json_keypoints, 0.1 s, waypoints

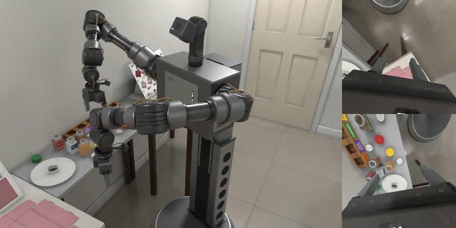R 368 -370 263, 0 0 -100, -31 95 0, 110. L 518 0 168, 0 0 -100, 46 89 0, 60. Base. Camera 884 844 996, -55 -66 -51, -77 64 0
{"right": {"points": [368.0, -370.2, 382.5, 388.5, -431.5, 262.3, 348.3, -307.9, 262.7]}, "left": {"points": [518.2, 0.0, 288.0, 536.6, 35.2, 167.9, 500.2, -36.1, 168.1]}, "base": [0.0, 0.0, 0.000]}

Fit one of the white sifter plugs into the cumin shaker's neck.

{"right": {"points": [372.2, -369.5, 382.0, 391.6, -431.2, 261.8, 351.4, -307.6, 262.2]}, "left": {"points": [520.3, 0.4, 286.5, 537.6, 36.1, 166.4, 501.8, -35.5, 166.6]}, "base": [-67.5, 0.1, -0.001]}
